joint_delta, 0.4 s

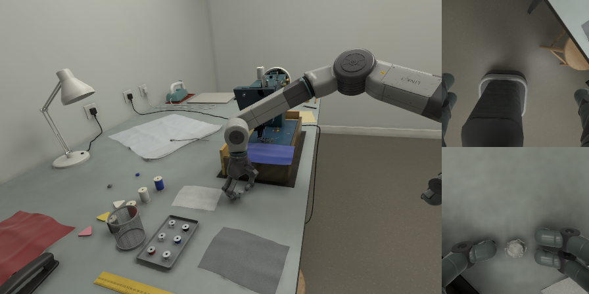R joints -14 114 -5 66 -52 65 137, 551 -690 761, 0 0 -100, 96 28 0, 36, tips 0 -27 129, 12 26 130, -12 26 130. L joints 136 2 -75 77 114 -109 173, 557 -96 1106, 0 0 -100, 0 -100 0, 126, tips 0 75 145, 12 -74 147, -12 -74 147. Torso joints 106. Camera 839 -59 1290, -31 -84 -44, -92 39 -11

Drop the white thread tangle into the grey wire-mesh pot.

R499500501499501500500474t500513500i500486500m500486500
